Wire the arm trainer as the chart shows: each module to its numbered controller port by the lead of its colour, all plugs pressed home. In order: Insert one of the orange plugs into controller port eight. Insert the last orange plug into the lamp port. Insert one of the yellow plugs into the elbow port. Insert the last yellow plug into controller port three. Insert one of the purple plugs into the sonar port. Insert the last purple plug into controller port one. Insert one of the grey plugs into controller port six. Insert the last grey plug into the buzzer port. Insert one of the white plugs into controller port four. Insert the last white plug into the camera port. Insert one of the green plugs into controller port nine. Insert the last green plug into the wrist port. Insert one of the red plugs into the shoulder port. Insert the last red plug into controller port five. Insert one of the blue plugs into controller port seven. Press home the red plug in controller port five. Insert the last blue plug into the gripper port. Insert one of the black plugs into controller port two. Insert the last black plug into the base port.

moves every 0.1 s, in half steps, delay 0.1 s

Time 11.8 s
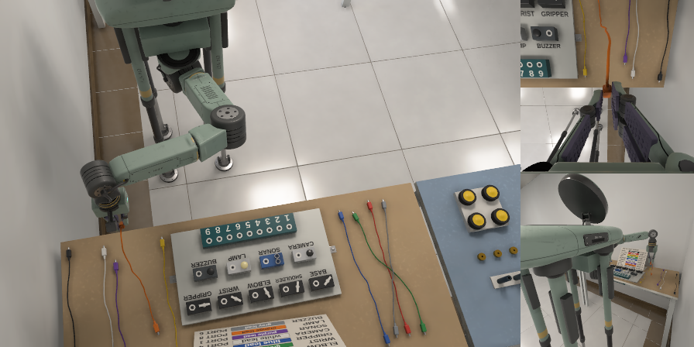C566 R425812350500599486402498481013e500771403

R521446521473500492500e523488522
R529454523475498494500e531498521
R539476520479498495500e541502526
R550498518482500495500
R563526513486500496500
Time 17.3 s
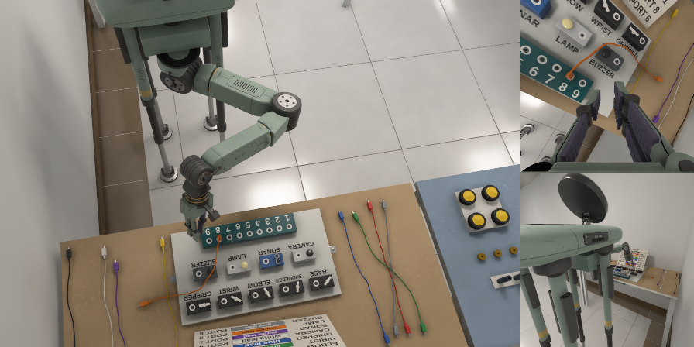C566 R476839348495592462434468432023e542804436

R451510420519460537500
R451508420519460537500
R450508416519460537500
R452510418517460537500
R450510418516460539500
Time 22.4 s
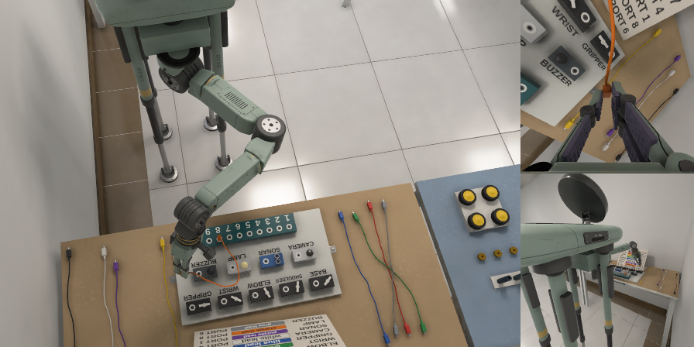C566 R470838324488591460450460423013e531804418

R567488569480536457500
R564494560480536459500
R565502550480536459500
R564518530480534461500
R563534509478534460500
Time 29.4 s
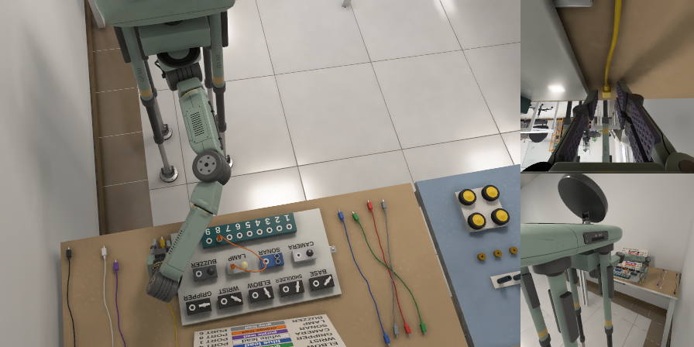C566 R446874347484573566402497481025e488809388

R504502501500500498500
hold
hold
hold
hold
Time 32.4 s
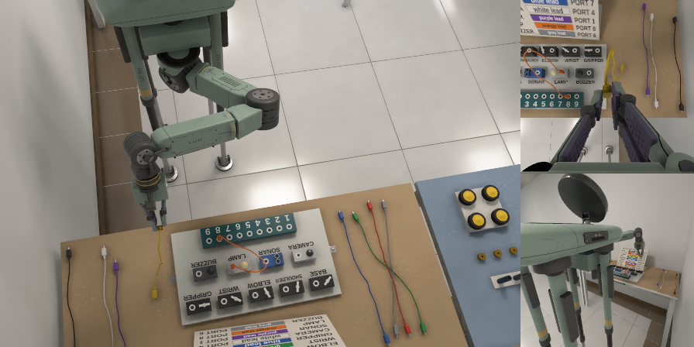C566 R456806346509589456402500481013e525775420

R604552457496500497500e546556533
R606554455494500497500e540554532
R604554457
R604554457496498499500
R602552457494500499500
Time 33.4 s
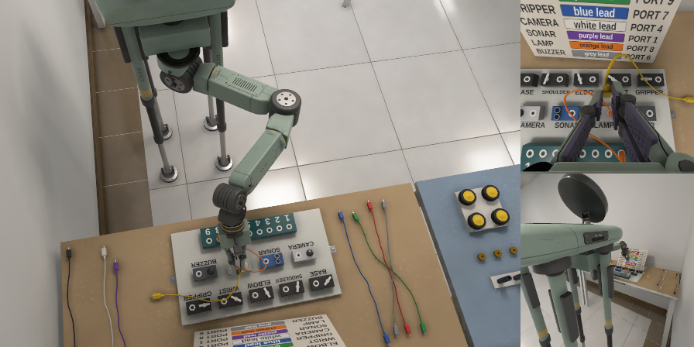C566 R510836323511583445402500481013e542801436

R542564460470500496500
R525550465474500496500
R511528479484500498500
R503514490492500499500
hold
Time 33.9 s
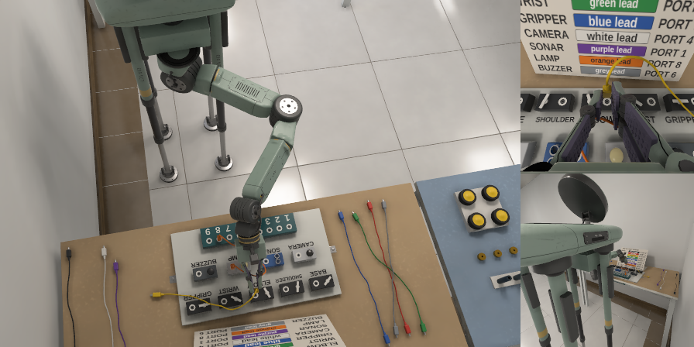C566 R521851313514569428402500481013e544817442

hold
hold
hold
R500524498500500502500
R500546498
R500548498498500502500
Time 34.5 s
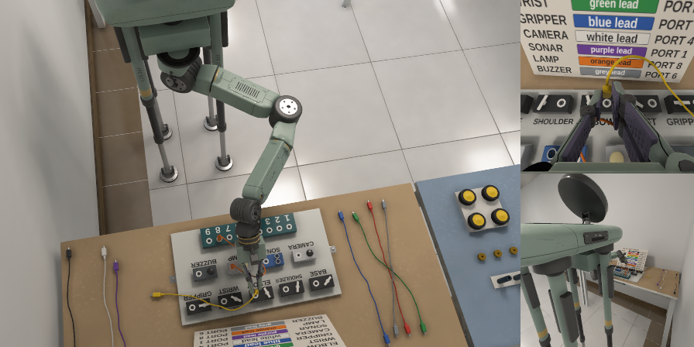C566 R521853313514568428402500481013e544818442

R500534500
R500524502
R502520500502500500500
R502518500
R500520500504498501500
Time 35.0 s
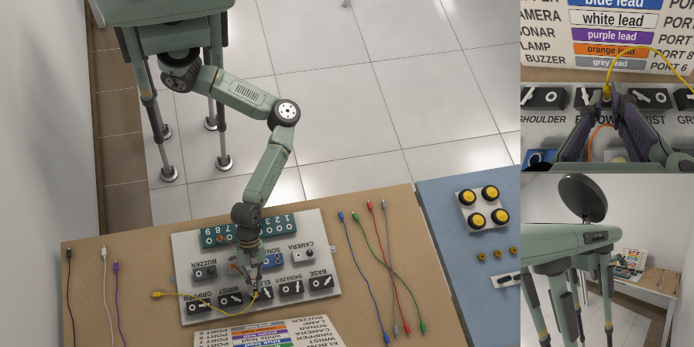C566 R521862313513567427402498481013e544824443

R500524498
R500528498504500501500
hold
hold
hold
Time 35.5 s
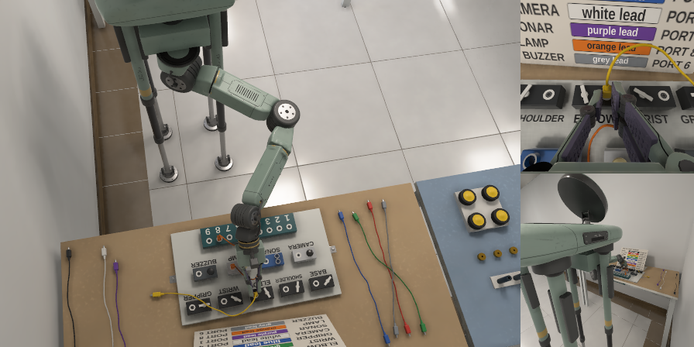C566 R521864313513567427402499481013e543825442

R500508500502500500500
R500500500500500500510
R500500500500500500507
hold
R500498500
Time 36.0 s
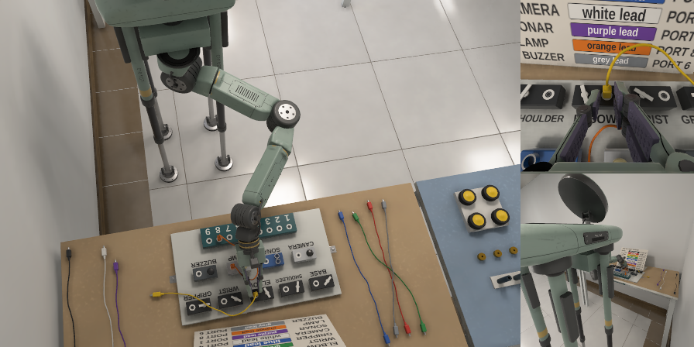C566 R522864313513567427402498481023e543826443

R500494502
R497478520502500500500
R492456539506498501500
R486434551509496505500
R480424550514492512500
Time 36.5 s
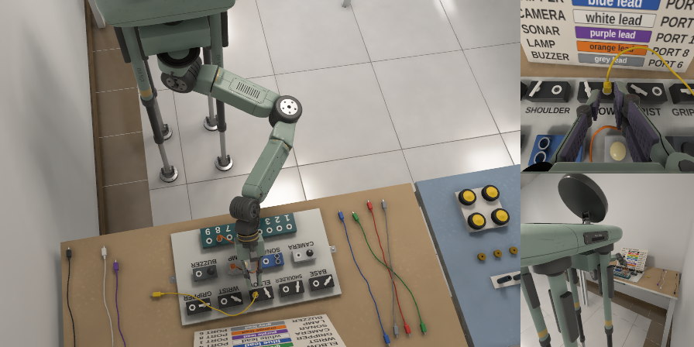C566 R520858318514569429402498480020e545823445

R471424542521484519500e503434490
R459428532526478526500
R446444512529472533500
R434464496531468537500
R418484484533464539500
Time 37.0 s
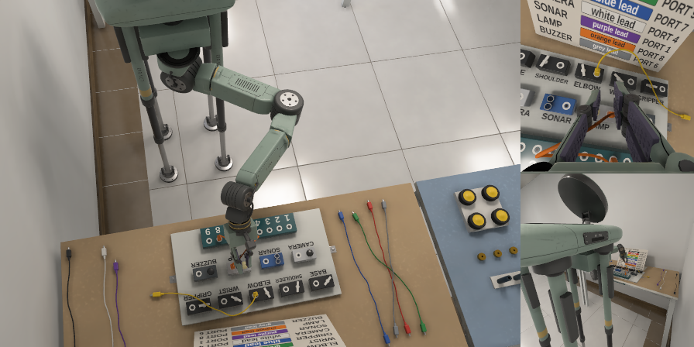C566 R510840326508584447410483460020e544808441

R412500477533464539510
R407508474535464540500
R407510472533466539500
R403510471533466539500
R405512472533466539500
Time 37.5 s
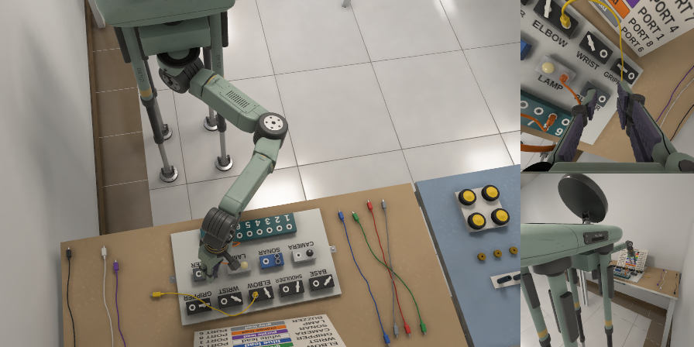C566 R487840320487596474437472428030e531805418

R405512472531464539500
R407512472531464537500
R413518475531466537500
R414528477531466539500
R424540481529466539500
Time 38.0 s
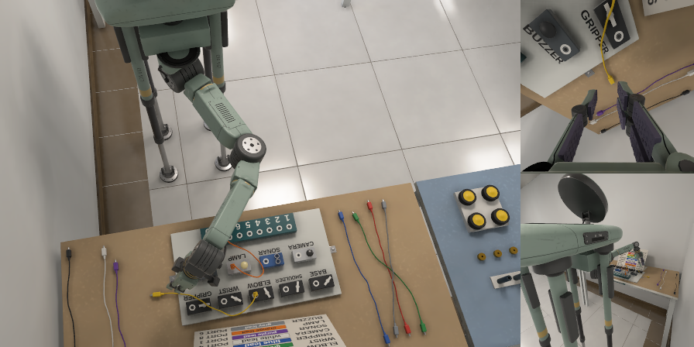C566 R462844313459591494473482405030e514809401

R434546484527468534500
R449546488524472530500
R465538493517480523500
R481522495508488513500
R490512499505494507500
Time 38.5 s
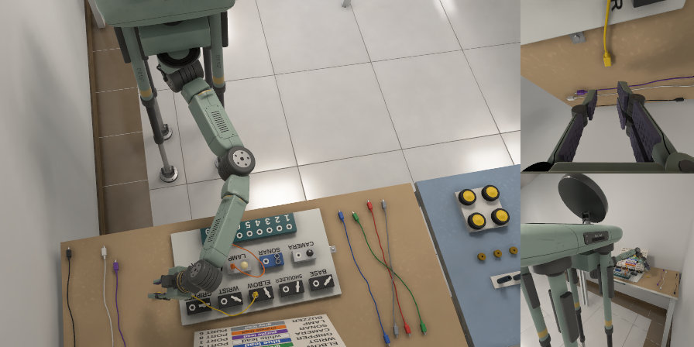C566 R448855309437578500499499400030e506820397

hold
hold
hold
R502518500498496500500
R502538500496494499500
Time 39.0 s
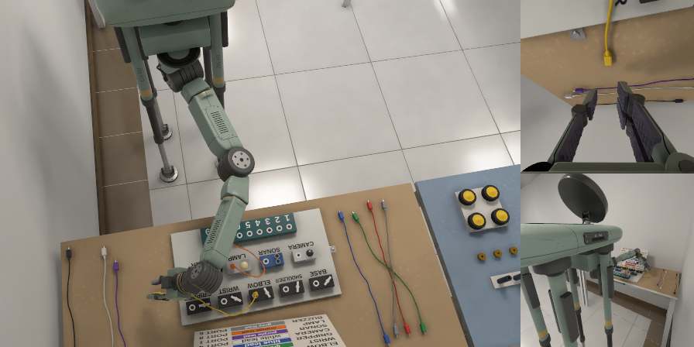C566 R447856309436577499501500400030e505822397

R504552503496492499500
R504556503496490499500
R502552500498492500500e508538517
R500546500498494500500
R500534500
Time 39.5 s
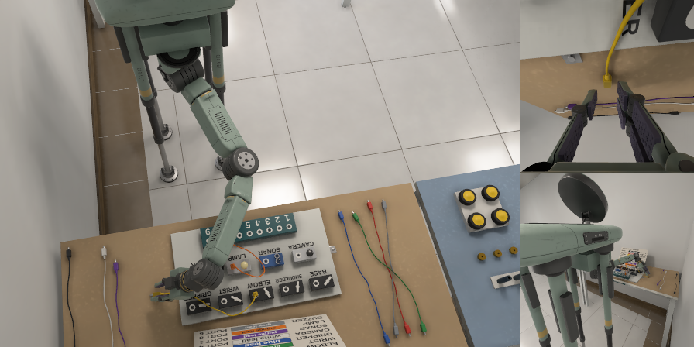C566 R448870310436577493509498400030e509830401

R502524500
R500512500
hold
hold
R500502500502500500470
hold
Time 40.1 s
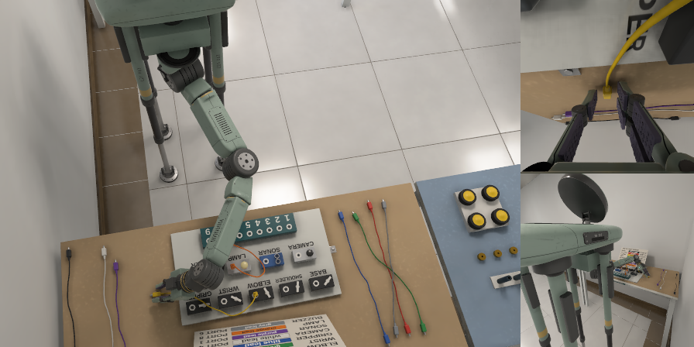C566 R448874310436577491510497401030e509833402

hold
hold
hold
hold
hold
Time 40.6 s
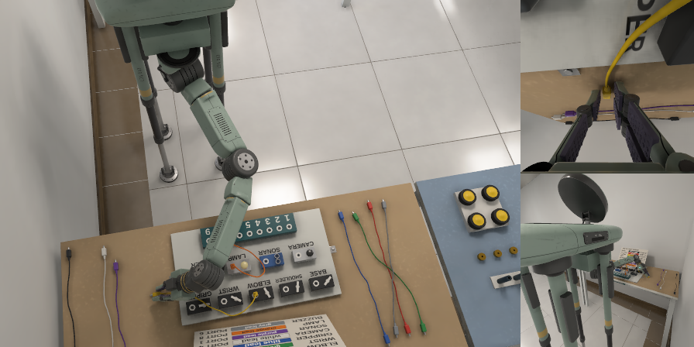C566 R448874309436577492510498400016e509833402

hold
hold
hold
hold
hold
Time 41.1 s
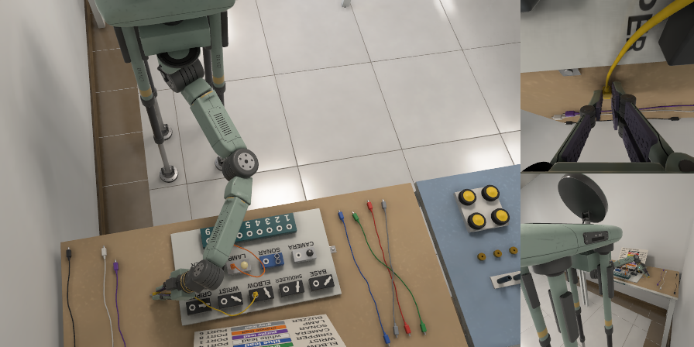C566 R448874310436577492510498401013e509833402

R506476501497504495500
R516446504494508489500
R528418504487514482500
R537410508483520477500
R551406512480526471500
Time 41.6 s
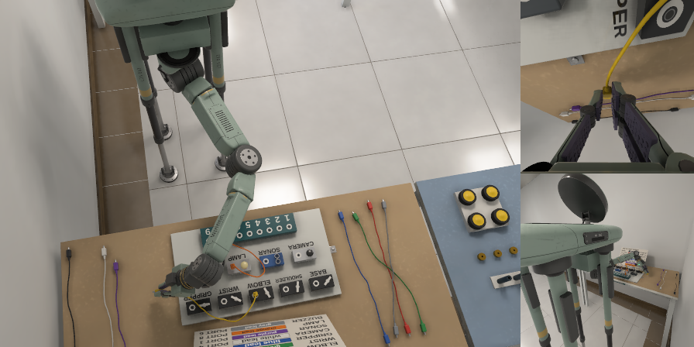C566 R452862310443582491502490401013e511827402

R562408519477530466500
R566424534475532464500
R572444547475532464500
R578464562475532464500
R582478575475532464500
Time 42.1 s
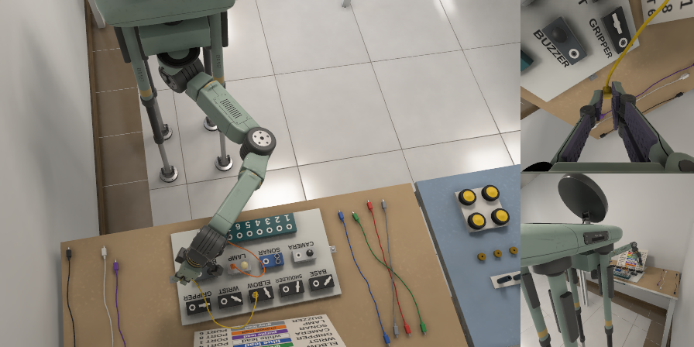C566 R469842319468593483469473409013e522810408

R585488583475532464500e574494588
R582492585477530464500e569502595
R584494587477532464500
R584494585477532464500
R584492585475530464500
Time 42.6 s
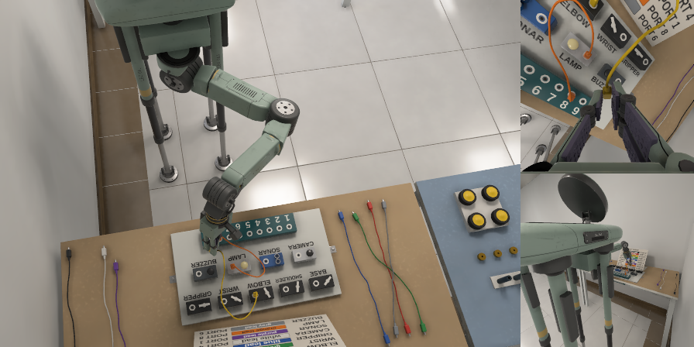C566 R492839341493594466435469430013e541808432

R584492585475530464500
R583496581477532466500
R585500578477532464500
R587512568475530464500
R585526553475530466500
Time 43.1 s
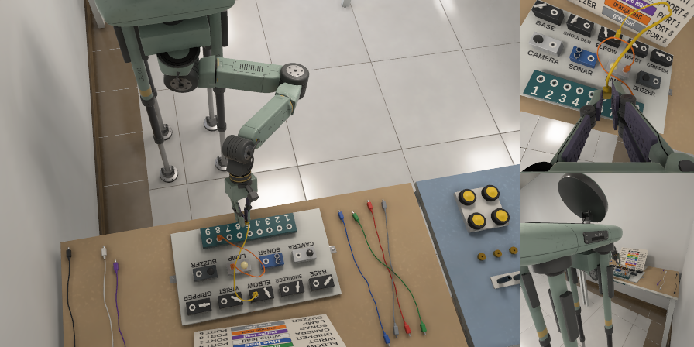C566 R514837363510582444410483459013e551811469

R579542528478526470500
R570552508482522473500
R550550491487516482500
R535542485492510489500
R518526489
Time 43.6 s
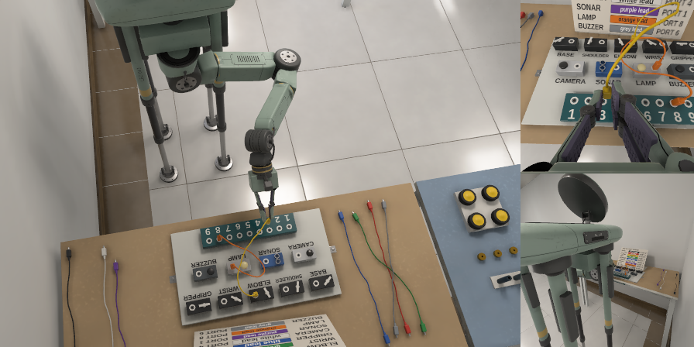C566 R532849367514569429402499480013e546827495

R507512493498502498500
hold
hold
hold
R500526500
R502548500499500504500
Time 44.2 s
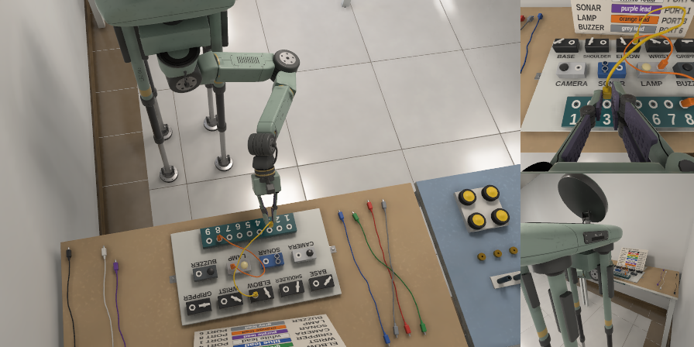C566 R533851366514568428402500481013e546829496

R502548500
R500532500
R498522500
R500520500502498500500
R500518500
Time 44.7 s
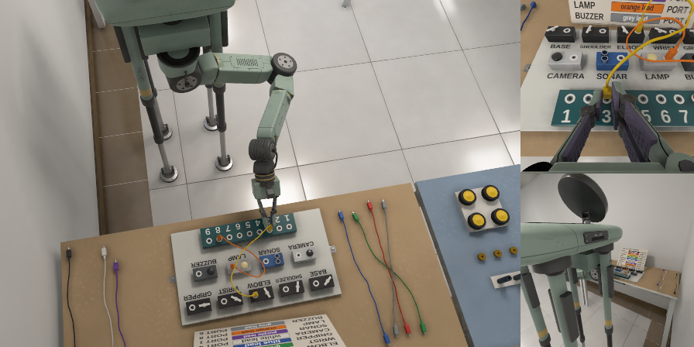C566 R534861366513568428402499481013e543836497

R500520500502500500500
R500522500504500501500
R500524500506500501500
R500524498
R500516498
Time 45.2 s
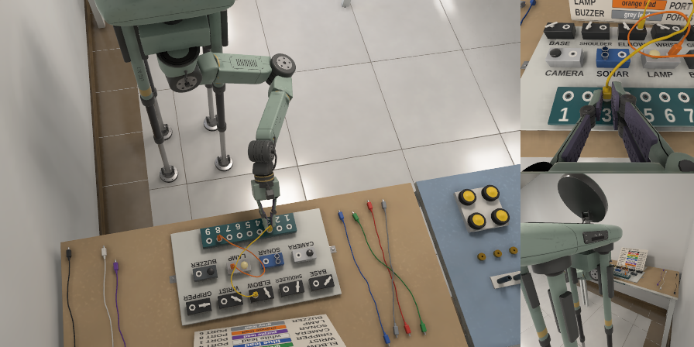C566 R534864366514568428402499481013e543837497

hold
hold
R500508500502500500500
R500500500500500500510
R500498500500500500507
hold
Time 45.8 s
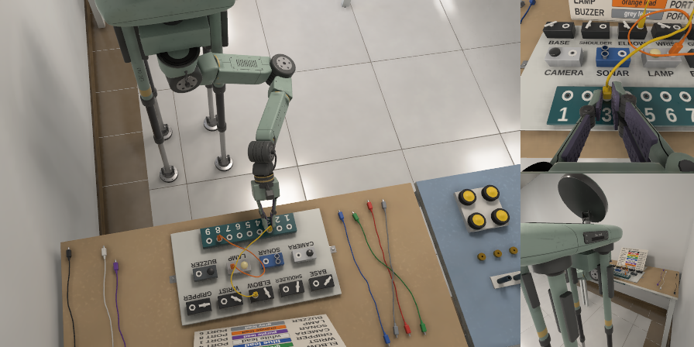C566 R534864366514567427402499481016e542838498

hold
R500496502502500500500
R498478514508500501500
R496454526516500502500
R494432529518500505500
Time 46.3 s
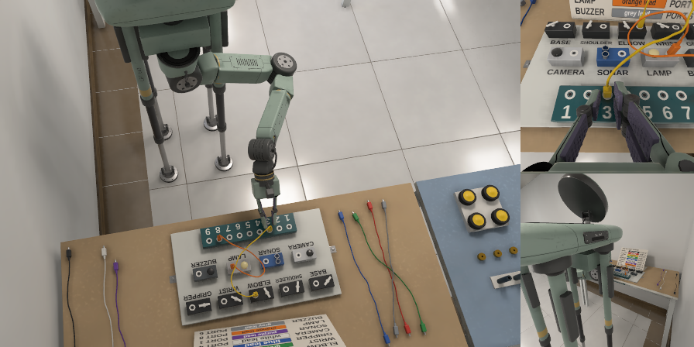C566 R533861368514570430402499481020e543835498

R494416525516500504500
R497406518512500502500
R499402508
R500414502
R500434500
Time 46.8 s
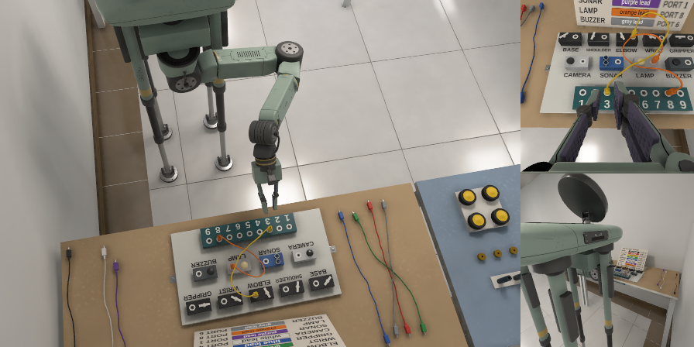C566 R532838373512577437402500480020e548817495

R500460498
hold
hold
hold
hold
hold
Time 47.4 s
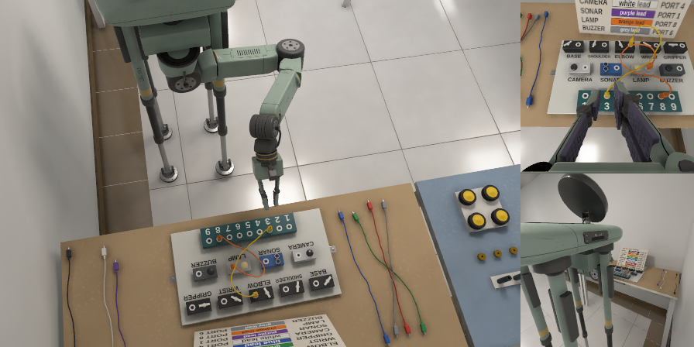C566 R532831372512577437402500480020e549811493

B504499500
B517498500
B532497500
B543496500
B544496500
B534497501
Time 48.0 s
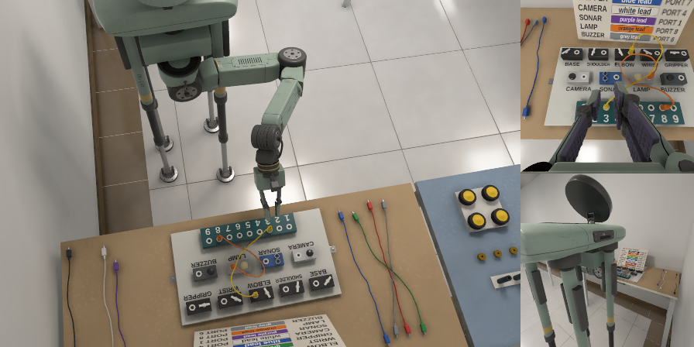C566 R534831361512577437402499480020e550811482

B517498501
hold
hold
hold
hold
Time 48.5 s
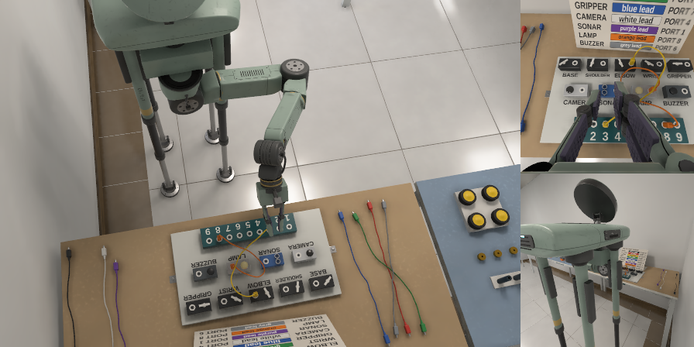C566 R535830352512577437402500480020e552811473

hold
hold
R473508494508500501510
R441516489518500503500
R412522483528500504500
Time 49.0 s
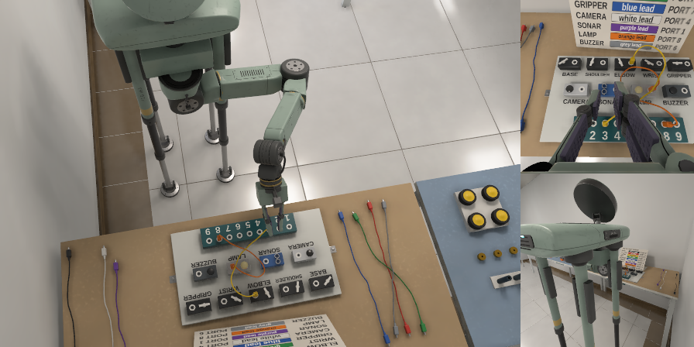C566 R534831352512578439402500480020e552810472

R398524480533500507500
R390528477535500507500
R386528479535500507500
R382528478535500507500
R382528478537502508500
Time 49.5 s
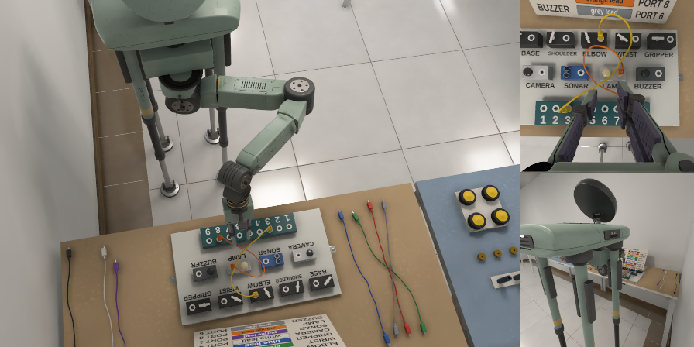C566 R507838347507593464402500480030e552797442

R382528478537502508500
R384528478535500507500
R384528478535500507500
R382528478537500508500e422516377
R382528478537500508500
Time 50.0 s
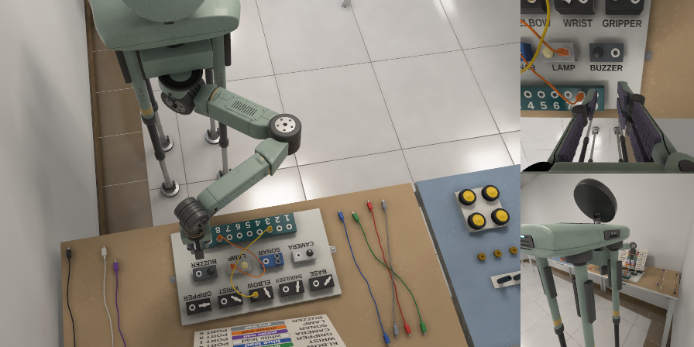C566 R475846341501600498402500481030e538792406

R380528478535502507500
R384528476535502507500
R384528478535500507500
R384528478535500507500e380516423
R382526478535500507500e372516434
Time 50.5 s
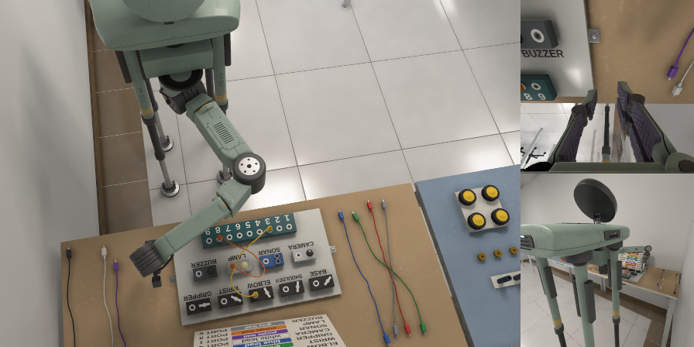C566 R444853335495595532402501481030e512799378

R384524476533500507500
R394526480531500507500e369532460
R414522483525500506500e379522472
R435514486517500505500e407516488
R461508492510500503500
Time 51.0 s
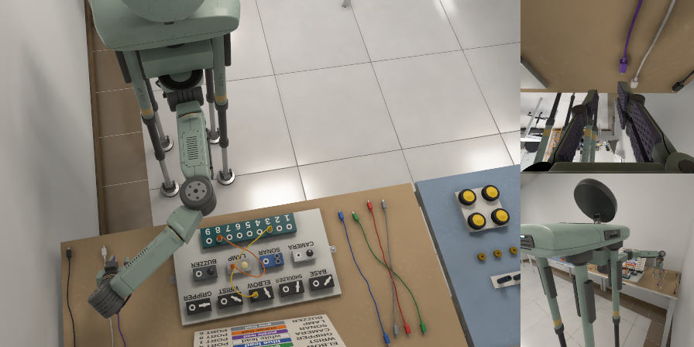C566 R415860329490580559402501482030e477805365

R483506495
hold
R500498500500500500500
hold
hold
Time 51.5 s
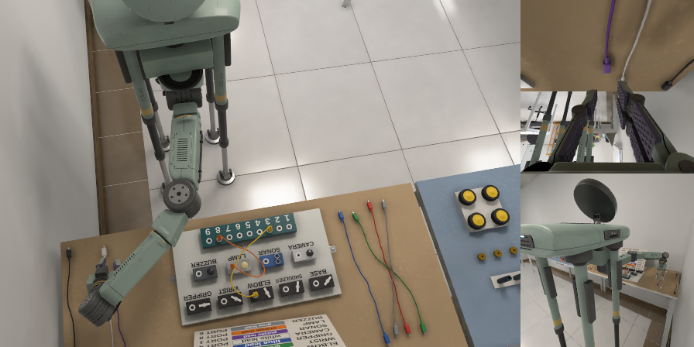C566 R410861328489577563402500482030e468807364

hold
R500500498
R500512498502498502500
R503532496505498505500
R503546494507498505500
R501550494505498505500
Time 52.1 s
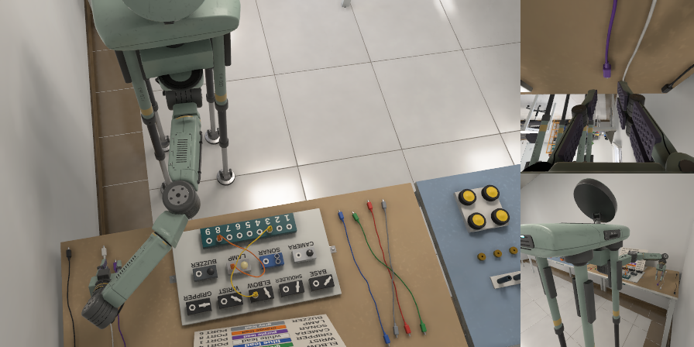C566 R410865328487575565402499481030e467809364

R500544498
R502536498
R502520498500500500500
R500508500
hold
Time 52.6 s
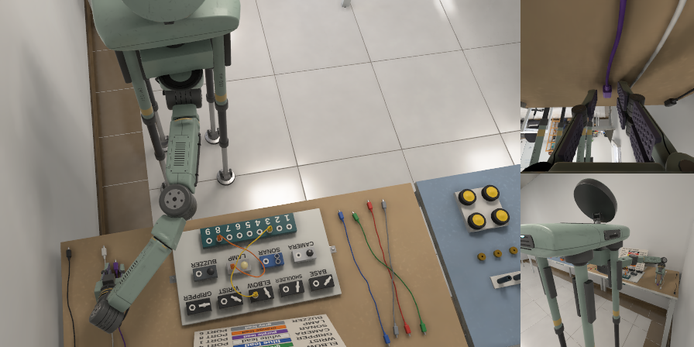C566 R410874327485573566402497480030e464816364

R500502500500500500470
hold
hold
hold
hold
hold
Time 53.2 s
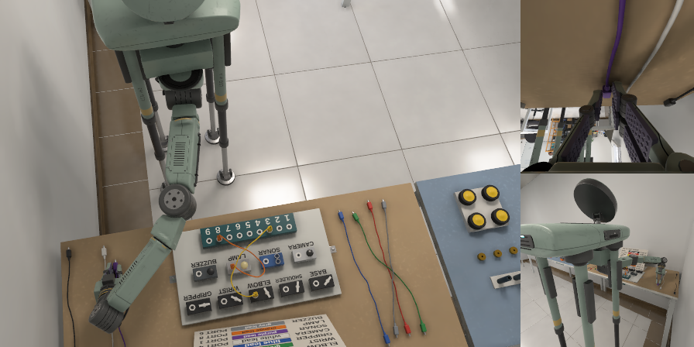C566 R410874327484573566402497480014e464816364

hold
hold
hold
hold
R500478502494496499500
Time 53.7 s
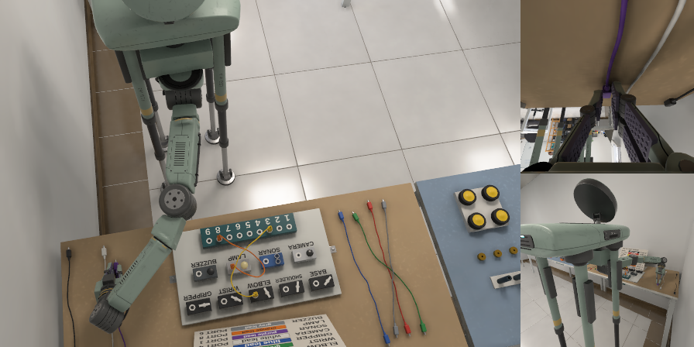C566 R410874327484573566402497480013e464816364

R499454506486492498500
R499434508474486498500
R496430512466480497500
R496428516458474498500
R495428517452470497500
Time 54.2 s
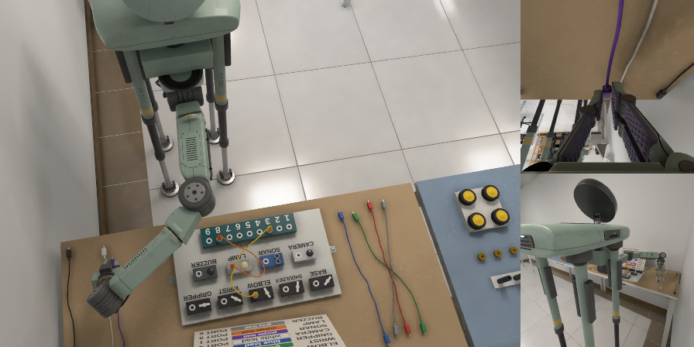C566 R410862329481584551404495472013e481805365

R497426520450470496500
R497428520450470496500
R497428520448470496500e555408551
R497430520448470496500e542436543
R497430520450470496500e530468529
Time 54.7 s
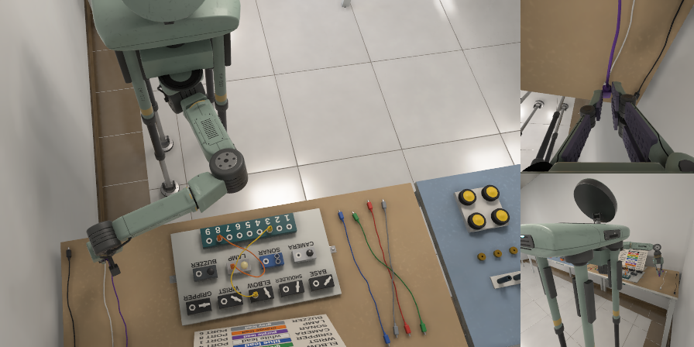C566 R409843334477597501415481452013e502780377

R497430518450470496500e516490515
R498428516450470496500e502498502
R498428512448470494500e485504490
R499428506448470494500e470502483
R500428498448468494500e459496480
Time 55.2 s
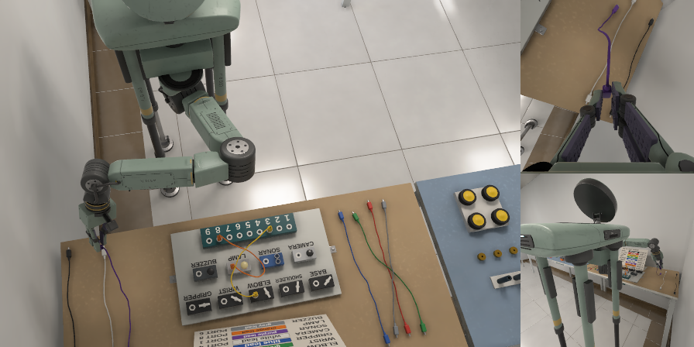C566 R409824338487586451428458445013e506776381

R504430488450468494500e452482483
R505434483452470495500e451464492
R507444483458476496500e453460501
R505452483466480495500e466478495
R504466474482488497500e477506488
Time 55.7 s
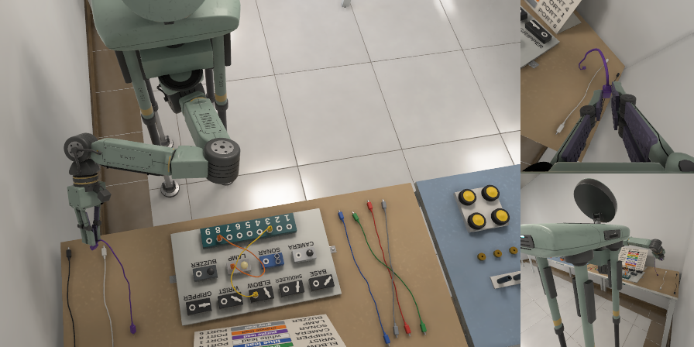C566 R410806336507557418440437451013e495771378

R503482468e493514491
R504492476e503510496
hold
hold
R500500500
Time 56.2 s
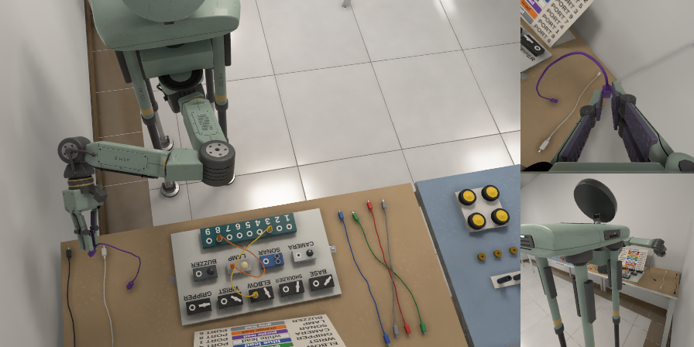C566 R410801330513550414442434453013e493772376

hold
hold
hold
hold
hold
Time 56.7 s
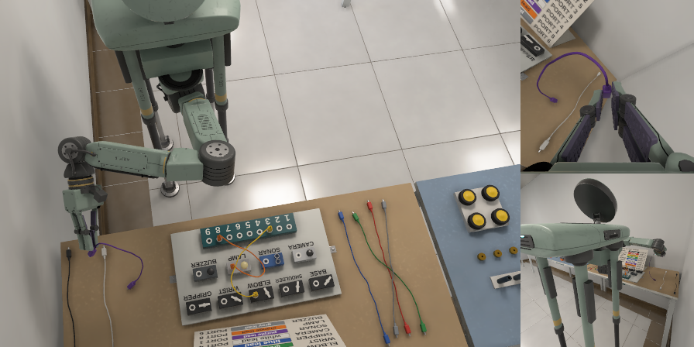C566 R410801330512550414442434453013e493772376

R502490476
R503478452
R505468442
R504462444
R505450456
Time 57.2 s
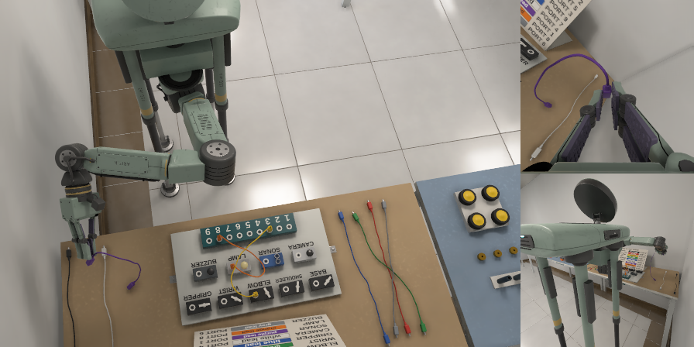C566 R411797322513551415442434452013e493772377

R508438471
R521428493
R539422508
R561422523498500500500
R582424535
